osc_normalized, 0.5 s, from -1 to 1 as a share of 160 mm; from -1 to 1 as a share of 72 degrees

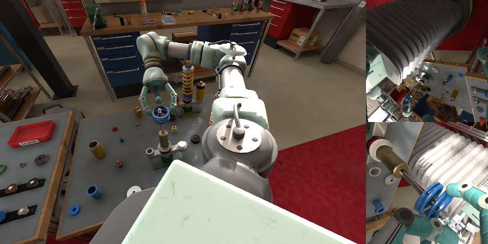R 310 -381 1012, -49 59 -64, -41 49 77, 54, tips 0 29 103, 35 18 146, -33 16 146. L 335 378 1105, -37 -56 -74, 40 62 -68, 142, tips 0 82 147, 71 -41 147, -71 -41 147. Base. Head -63 47. Camera 61 -71 1372, 31 -61 -73, -89 -46 0

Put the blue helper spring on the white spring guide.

[-0.001, -0.009, -0.249, 0.000, 0.002, 0.001, 0.45, 0.000, 0.000, 0.000, 0.000, 0.000, 0.000, 0.000, 0.000, 0.000, 0.000, 0.000, 0.000, 0.000, 0.000, 0.000, -1.00, 0.000, 0.000, 0.000, 0.000, 0.000, 0.000, 0.000, 0.000, 0.000, 0.000, 0.000, 0.000, 0.000, 0.000]
